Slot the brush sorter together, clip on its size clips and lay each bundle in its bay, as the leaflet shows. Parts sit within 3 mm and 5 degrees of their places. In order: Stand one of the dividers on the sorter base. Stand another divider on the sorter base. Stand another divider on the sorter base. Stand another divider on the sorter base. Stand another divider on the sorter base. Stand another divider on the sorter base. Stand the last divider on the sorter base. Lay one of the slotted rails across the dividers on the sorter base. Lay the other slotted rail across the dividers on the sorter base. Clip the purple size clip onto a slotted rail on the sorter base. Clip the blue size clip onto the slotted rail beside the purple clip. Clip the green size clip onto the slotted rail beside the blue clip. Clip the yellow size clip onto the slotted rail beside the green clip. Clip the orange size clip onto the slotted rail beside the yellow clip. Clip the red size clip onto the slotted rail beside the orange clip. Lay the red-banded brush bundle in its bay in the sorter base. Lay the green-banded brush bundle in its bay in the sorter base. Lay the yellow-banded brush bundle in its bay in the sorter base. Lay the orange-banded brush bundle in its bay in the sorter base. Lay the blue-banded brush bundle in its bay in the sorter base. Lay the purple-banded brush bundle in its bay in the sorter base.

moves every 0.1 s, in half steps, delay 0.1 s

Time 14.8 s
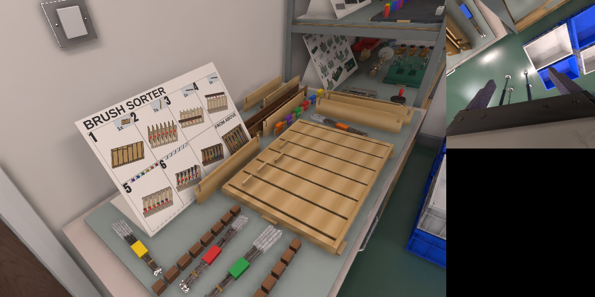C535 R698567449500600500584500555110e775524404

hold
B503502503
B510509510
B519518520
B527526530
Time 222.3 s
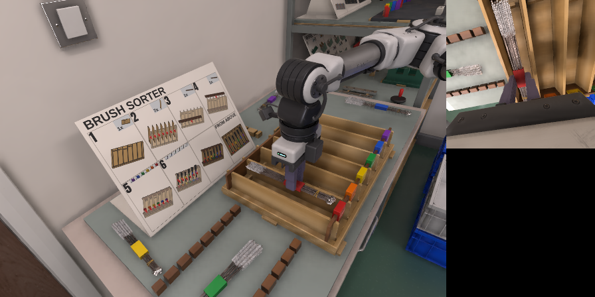C535 R530600354501600501566499575020e608545399

hold
R500502500
R500508500498500501500
R500514500
R500522500
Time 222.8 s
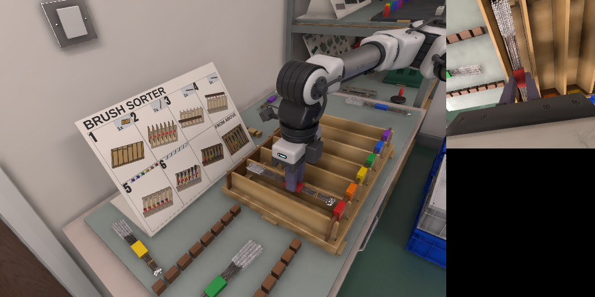C535 R530601354500600500566500575020e608546399

R500528500498498501500
R502534499
R502536499
R500534500
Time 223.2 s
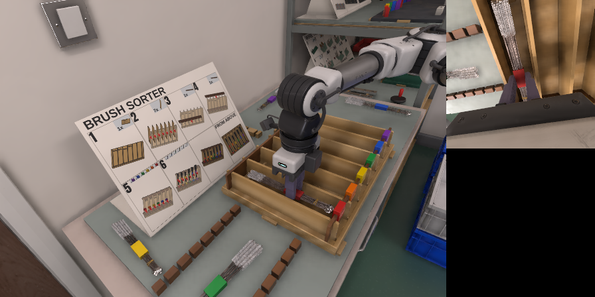C535 R530607354500600499566501575020e609549399

R500530503
R501526502
R502522499
R500516500
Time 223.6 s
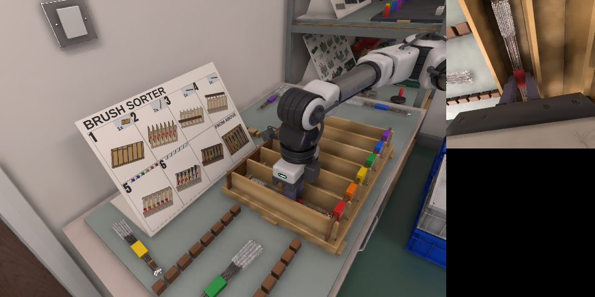C535 R530614354500600499566501575020e609552399

R500510500
R500506500
R500502500
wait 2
R498502501
R497502503
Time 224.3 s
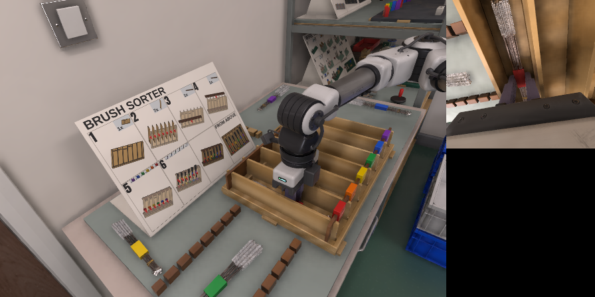C535 R530615354500600499566501575020e609553400

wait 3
R498502501500500500515
R498502501500500500505
hold
hold
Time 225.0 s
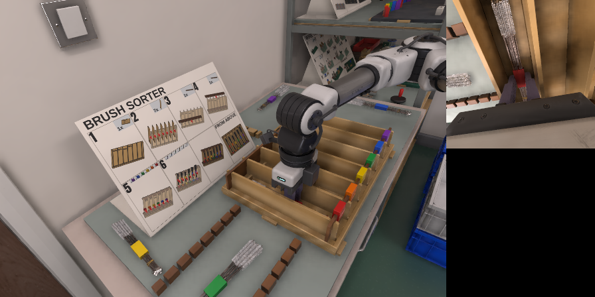C535 R530615354500600499566501575021e609553400

R500502500
hold
hold
hold
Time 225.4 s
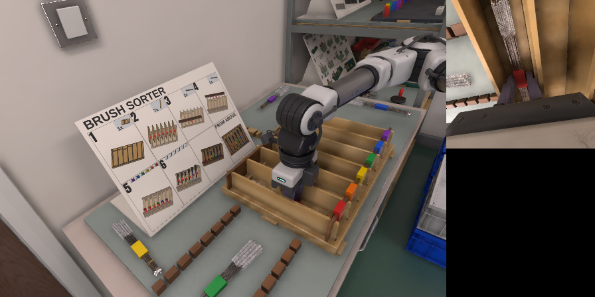C535 R530616355500600499566501575025e609554400

R500496500
R500480500
R502460499
R502442499
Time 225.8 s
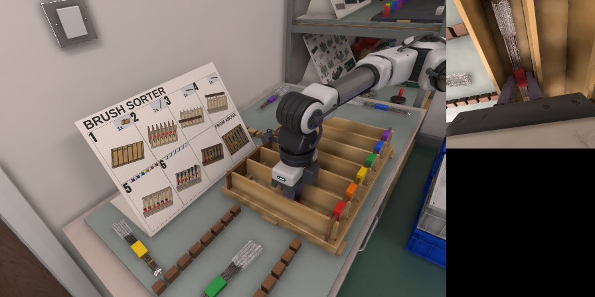C535 R530613354500600499566501575025e609551399

R499432498500502500500
R489426491500506500500
R479430479500512500500
R468452469500524500500
